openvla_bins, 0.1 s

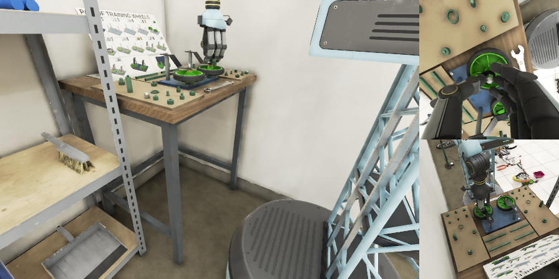R 5 -366 883, -4 87 49, 52 43 -74, 16, tips 0 -19 176, 30 10 178, 0 20 178, -30 12 178. Base. Camera 1012, 3 -87 -49

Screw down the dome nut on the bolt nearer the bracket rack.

128 129 128 128 128 128 27 128 128 128 128 128 128 128 128 128 128 126 128 128 128 128
